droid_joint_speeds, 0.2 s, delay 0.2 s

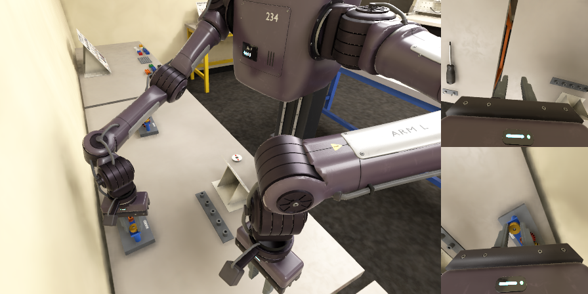R joints 51 -3 -42 35 -70 -59 41, 565 -19 85, 1 0 -100, 85 -53 1, 24. L joints 87 69 -102 106 -76 -5 126, 430 344 211, 0 0 -100, 0 -100 0, 28. Torso joints 875. Base. Camera 630 475 699, -49 -63 -60, -79 61 0

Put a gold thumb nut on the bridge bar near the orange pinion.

[-0.14, -0.03, 0.31, 0.08, 0.11, -0.32, 0.96, 0.82, 0.00, 0.00, 0.00, 0.00, 0.00, 0.00, 0.00, 0.75, 0.000, 0.000, 0.000, 0.00]
